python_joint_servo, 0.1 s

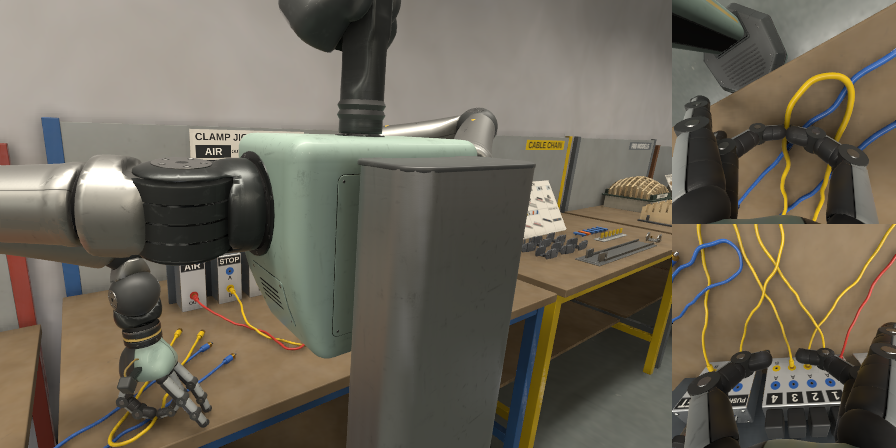R joints 127 58 -128 111 -75 12 49, 505 -352 178, 8 0 -100, 0 100 0, 24, tips 0 -22 129, 23 101 130, 0 20 131, -23 101 131. L joints 96 64 -125 142 -67 -14 41, 263 258 14, -12 -6 -99, 52 85 -12, 0, tips 0 11 129, 23 -87 141, 0 -5 132, -23 -78 145. Torso joints 761. Base. Camera -389 336 527, 80 -55 -25, -56 -83 4
right.servo_j([2.214, 1.004, -2.235, 1.930, -1.301, 0.212, 0.855])
right.gripper.move(0.024)
right.move_thumb(0.000, -0.022, 0.129)
right.move_index(0.023, 0.101, 0.130)
right.move_middle(0.000, 0.020, 0.131)
right.move_ring(-0.023, 0.101, 0.131)
left.servo_j([1.667, 1.111, -2.180, 2.475, -1.166, -0.241, 0.713])
left.gripper.move(0.000)
left.move_thumb(0.000, 0.011, 0.129)
left.move_index(0.023, -0.087, 0.141)
left.move_middle(0.000, -0.005, 0.132)
left.move_ring(-0.023, -0.078, 0.145)
torso.move(0.761)
base.move(0.000, 0.000, 0.000)

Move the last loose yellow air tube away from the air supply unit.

right.servo_j([2.169, 0.954, -2.191, 1.979, -1.273, 0.180, 1.014])
right.move_thumb(0.000, -0.021, 0.129)
right.move_index(0.023, 0.103, 0.130)
right.move_ring(-0.023, 0.103, 0.129)
left.servo_j([1.667, 1.112, -2.180, 2.474, -1.165, -0.240, 0.712])
left.move_thumb(0.000, 0.010, 0.125)
left.move_index(0.023, -0.097, 0.133)
left.move_middle(0.000, -0.001, 0.125)
left.move_ring(-0.023, -0.092, 0.137)
